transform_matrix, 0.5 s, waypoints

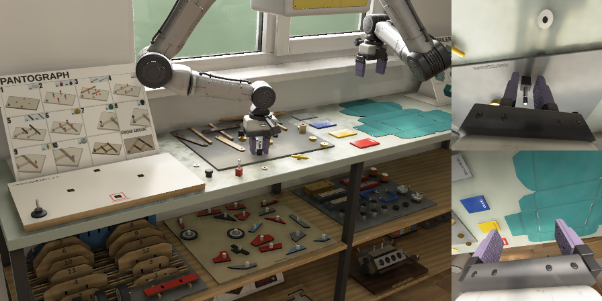R 165 -447 189, 0 0 -100, 0 -100 0, 94. L 39 124 28, 0 0 -100, 32 95 0, 29. Base. Camera -1130 929 600, 80 -47 -38, -50 -87 2
right matrix: 1.000 0.002 -0.003 0.165 0.002 -1.000 0.001 -0.447 -0.003 -0.001 -1.000 0.189; gripper: 0.094
left matrix: -0.948 0.320 -0.005 0.039 0.320 0.948 0.002 0.124 0.005 0.000 -1.000 0.028; gripper: 0.029
base: 0.000 0.000 0.000

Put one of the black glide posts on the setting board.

left matrix: -0.948 0.319 -0.005 0.039 0.319 0.948 0.001 0.124 0.005 0.000 -1.000 0.029; gripper: 0.000
